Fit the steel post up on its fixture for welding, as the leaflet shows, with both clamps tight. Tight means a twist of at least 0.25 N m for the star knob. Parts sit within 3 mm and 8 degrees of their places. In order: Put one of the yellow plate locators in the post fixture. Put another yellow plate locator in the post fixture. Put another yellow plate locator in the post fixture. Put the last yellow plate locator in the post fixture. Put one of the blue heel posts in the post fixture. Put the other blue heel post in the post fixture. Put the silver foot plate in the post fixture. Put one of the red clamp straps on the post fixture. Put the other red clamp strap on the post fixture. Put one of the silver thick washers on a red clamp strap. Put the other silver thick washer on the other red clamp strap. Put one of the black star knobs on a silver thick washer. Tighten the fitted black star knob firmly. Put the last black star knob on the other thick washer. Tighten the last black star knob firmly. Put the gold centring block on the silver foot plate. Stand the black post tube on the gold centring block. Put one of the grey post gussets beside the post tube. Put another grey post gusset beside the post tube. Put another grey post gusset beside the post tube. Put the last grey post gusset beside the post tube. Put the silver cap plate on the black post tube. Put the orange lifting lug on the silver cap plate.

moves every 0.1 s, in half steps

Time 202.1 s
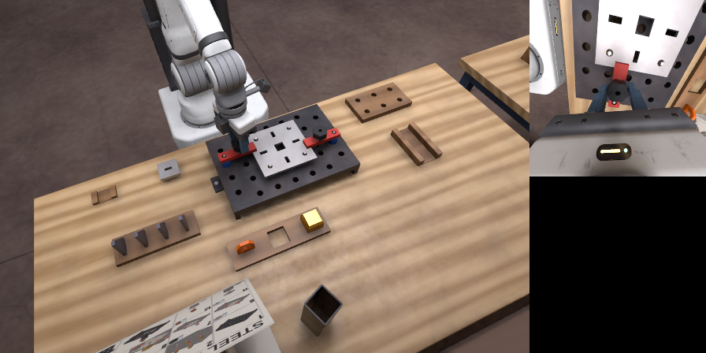C556 R477660380501600501551500414038e437557453

R497500498500606500500
R498500499500606500500
R498500499500604500500
R498500499500604500500
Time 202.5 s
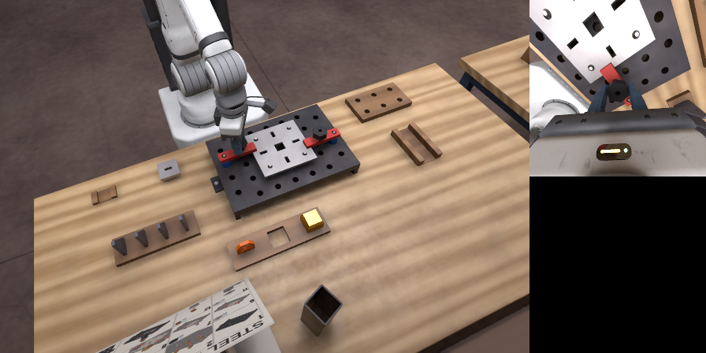C556 R476661379501600500475501403038e437557453

R497500500500604500500
R497500500500598500500
R497500500500562500500
hold
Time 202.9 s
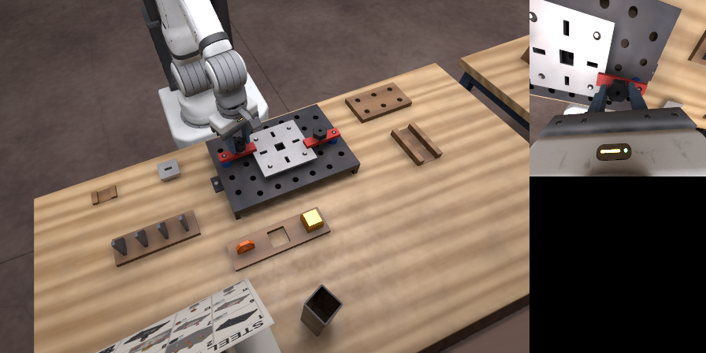C556 R475661380501600499422501438038e437557453

R497500500500504500500
hold
hold
R500500500500500500500
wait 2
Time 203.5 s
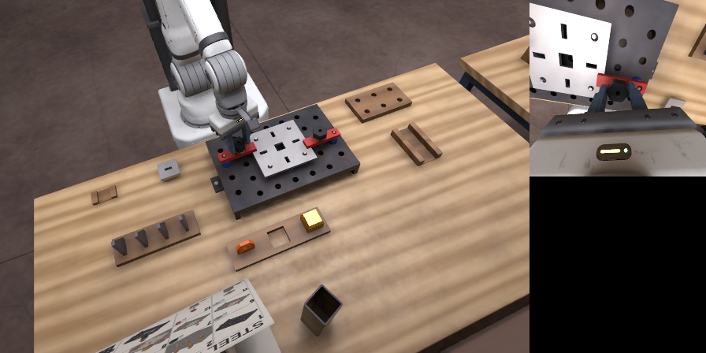C556 R475661380501600499420500440038e437557453

hold
R500500500500500500514
R500500500500500500511
hold
hold
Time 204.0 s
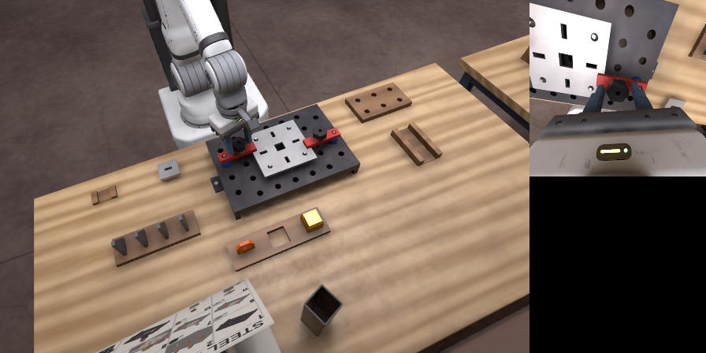C556 R475661380501600499420500440049e437557453

R500500500500496500500
R499500502500462500500
R499500502500422500500
R499500502500400500500
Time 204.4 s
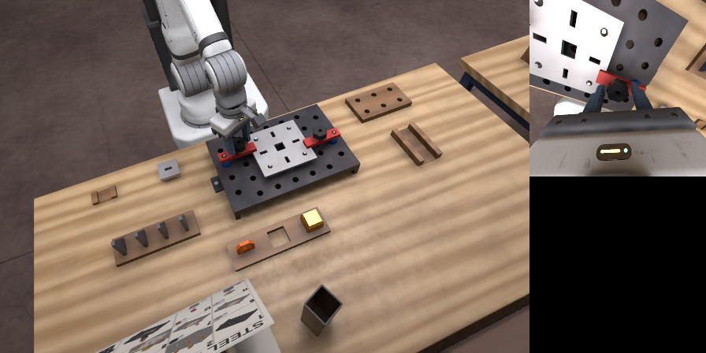C556 R476661380501600500440500420049e437557453

R500500500500394500500
R500498500500394500500
R500498500500396500500
R500500500500396500500
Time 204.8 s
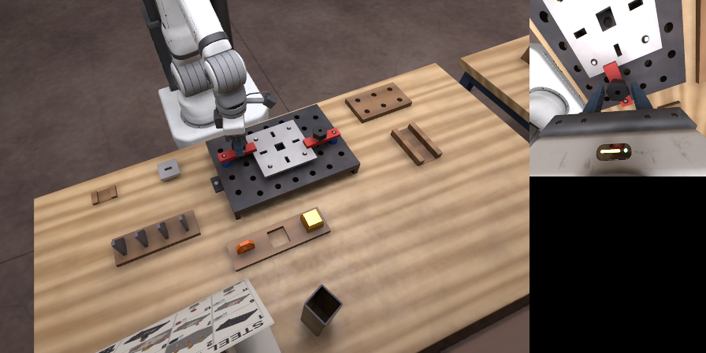C556 R477661380501600500514500401049e437557453

R500500500500394500500
R500500500500394500500
R500500500500394500500
R500500500500394500500
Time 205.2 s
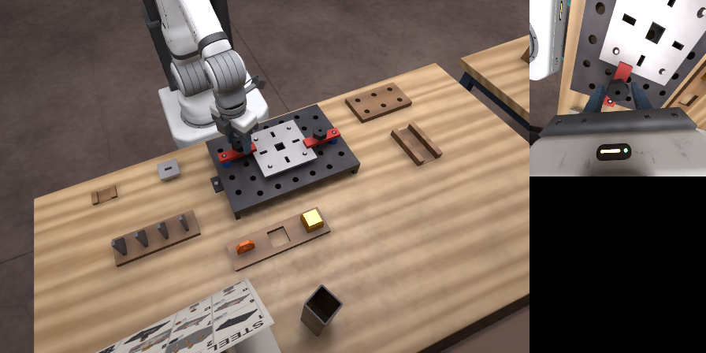C556 R477661381500600501580500441049e437557453

R498500499500394500500
R498500499500396500500
R500500500500396500500
R502500501500394500500
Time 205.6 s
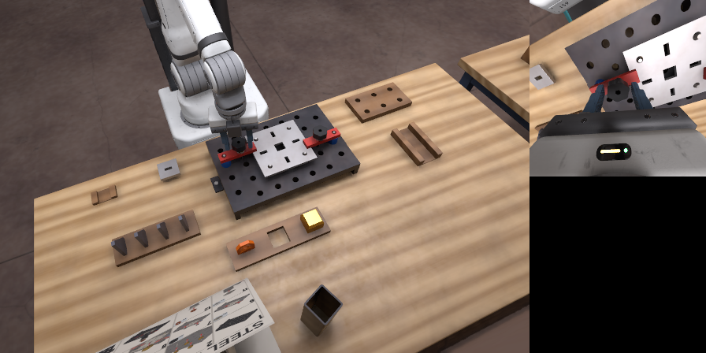C556 R477661382500600501599500515049e437557453

R500500500500394500500
R500500500500394500500
R498498499500394500500
R500498500500394500500
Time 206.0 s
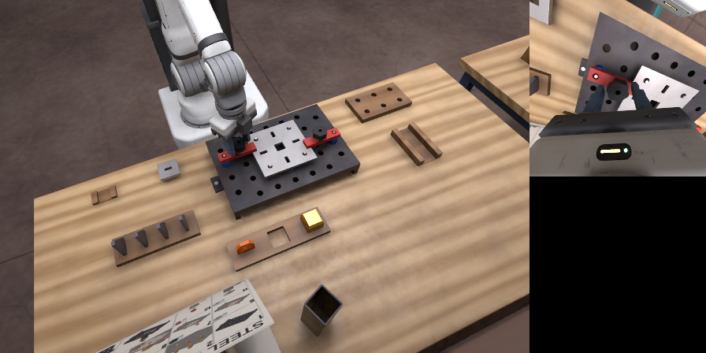C556 R476661382500600501559500581049e437557453

R500500500500396500500
R500500500500396500500
R500500500500394500500
R500500500500394500500
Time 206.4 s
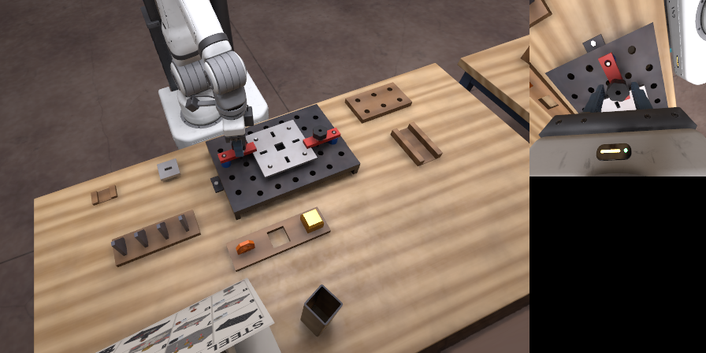C556 R475661382499600500485500599049e438557452

R500500500498394499500
R500500500498394499500
R500500500500396500500
R500500500500396500500
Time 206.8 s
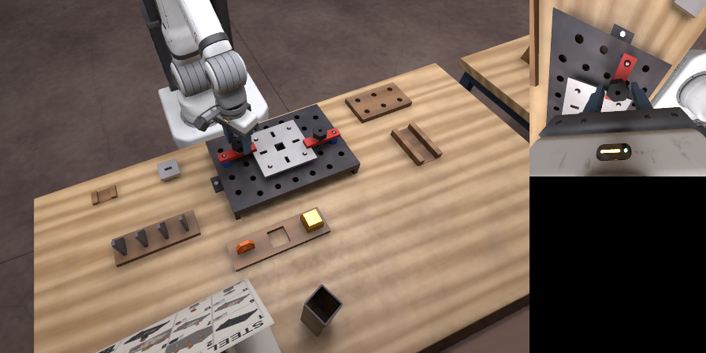C556 R475661381500600499419500559049e438557452

R498500499500394500500
R499500502500394500500
R500500500500398500500
R500500500498430499500
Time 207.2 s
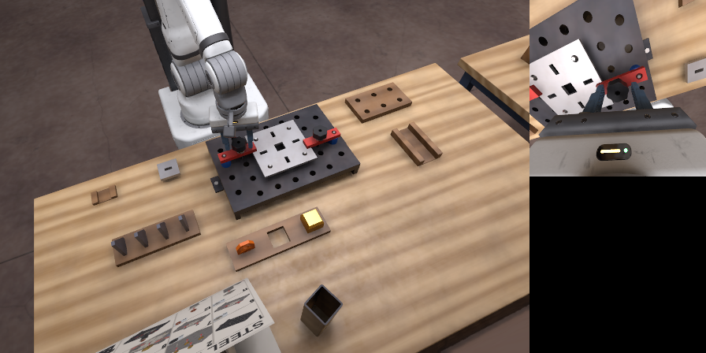C556 R475661380500600500401500485049e437557453

R500498500498472499500
R500498500500494500500
R500500500500500500486
hold
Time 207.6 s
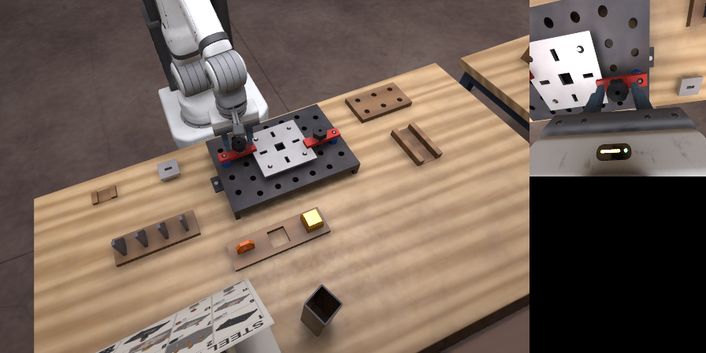C556 R475661380501600499404500472048e437557453

hold
hold
hold
hold
R500498500500544500500
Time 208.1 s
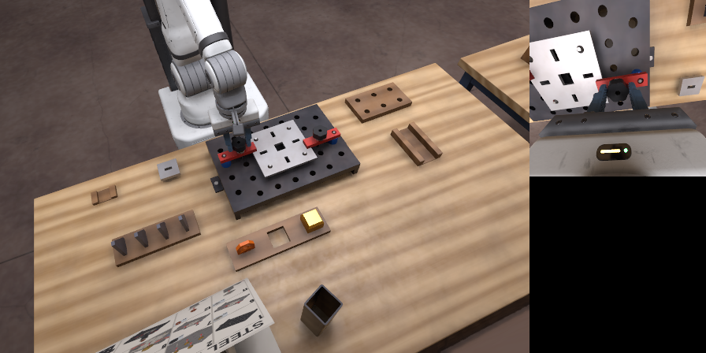C556 R475661380501600499403501476039e437557453

R500498500502588501500
R500498500502604501500
R500498500500604500500
R500500500500606500500
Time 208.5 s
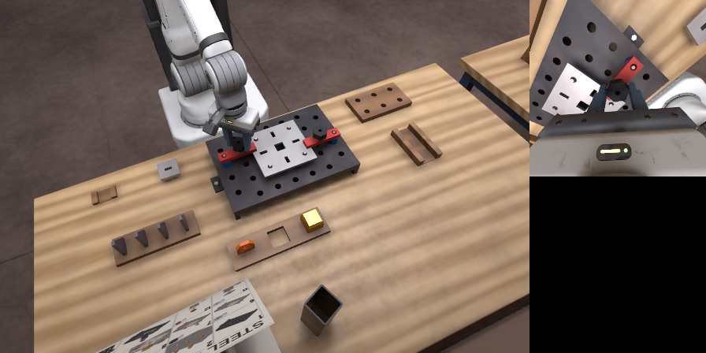C556 R474661381500600499414500550039e437557453

R500500500500606500500
R500500500500606500500
R500500500500606500500
R500500500500606500500
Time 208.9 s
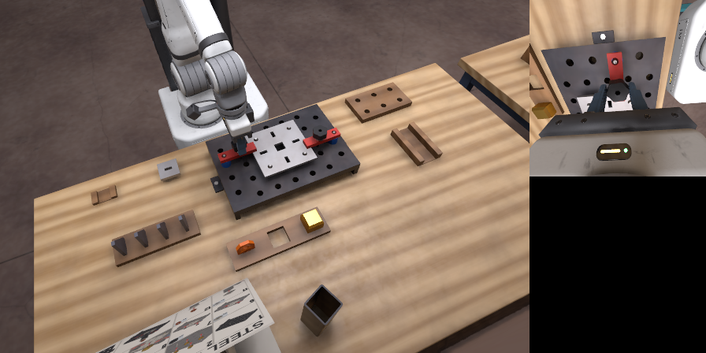C556 R475661382499600499475500597039e437557453

R500500500500604500500
R500500500500604500500
R500498500500606500500
R500498500500606500500
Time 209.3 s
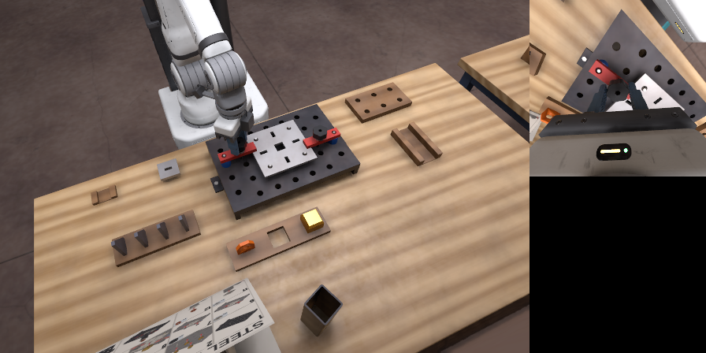C556 R476661383499600500551500586039e437557453

R500498500500606500500
R500498500500606500500
R500498500500606500500
R500498500500606500500
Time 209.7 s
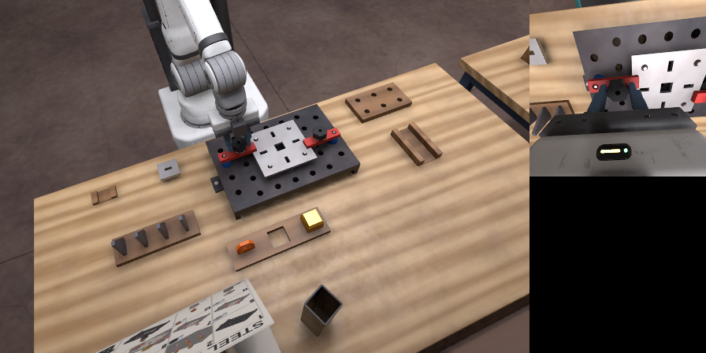C556 R477661382499600501597500525039e437557453

R500498500500606500500
R500498500500606500500
R500498500501606498500
R499498502501606498500
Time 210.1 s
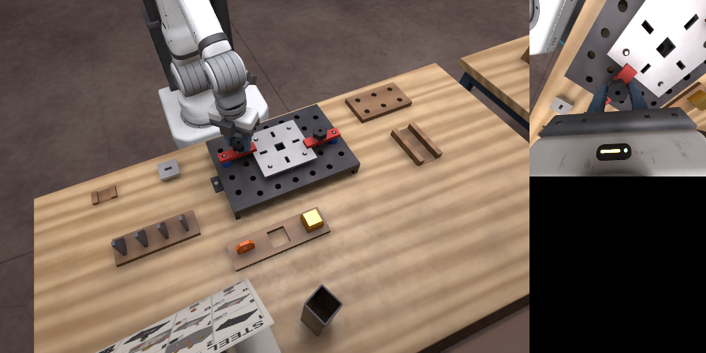C556 R477661381500600501586500449039e437557453

R499498502500604500500
R499498502500604500500
R500498500500606500500
R500498500500606500500
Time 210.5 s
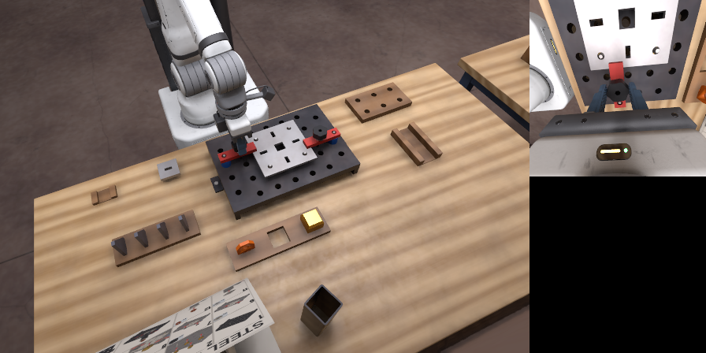C556 R477661380501600501525500403039e437557453

R500498500500606500500
R500498500500606500500
R500498500500606500500
R500498500500606500500
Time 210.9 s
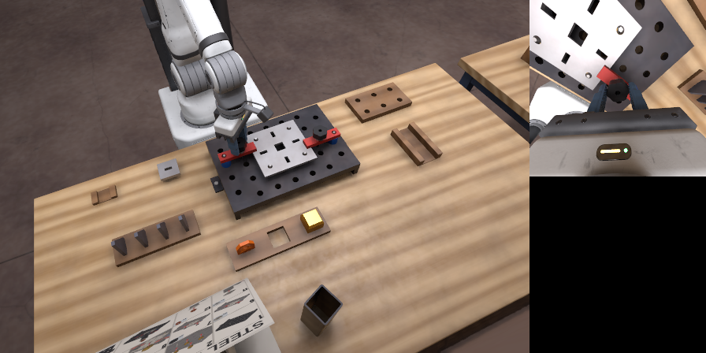C556 R476661380501600500449500414039e437557453

R500498500500598500500
R500498500500562500500
hold
R500498500500504500500
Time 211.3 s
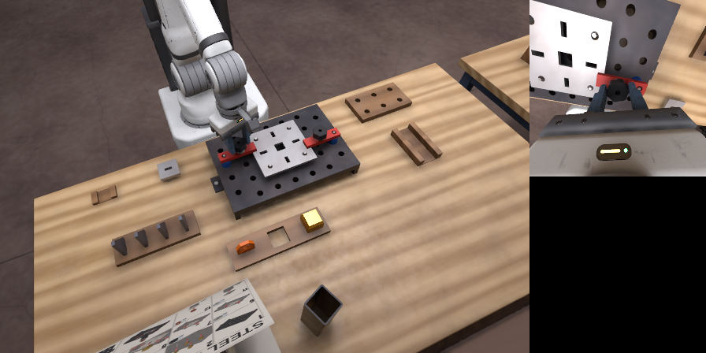C556 R475661380501600499421500439039e437557453

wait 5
R500496500
hold
hold
R500496500500500500515
R500496500500500500510
hold
